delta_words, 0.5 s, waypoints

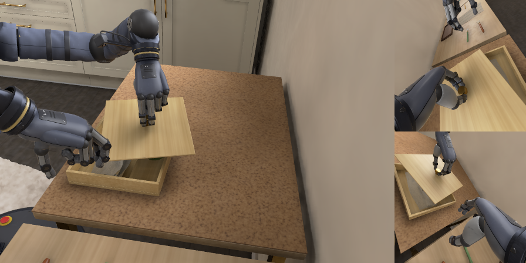R -202 400 413, 0 100 0, 89 0 45, 67, tips 15 5 125, 23 88 126, 6 88 126, -10 40 66, -21 39 60. L -107 453 645, 0 100 0, -23 0 97, 16, tips 15 -31 124, 23 -64 125, 5 -61 125, -10 -43 56, -22 -42 51. Base. Camera 557, 3 61 80, 100 -5 0

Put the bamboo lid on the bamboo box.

R right 0t500500500i500501500m500500500r500500500l501501500 L left 24 down 5 near 15 cw 8 close 15t503475491i498516494m500510496r500500500l501501500 B500500500
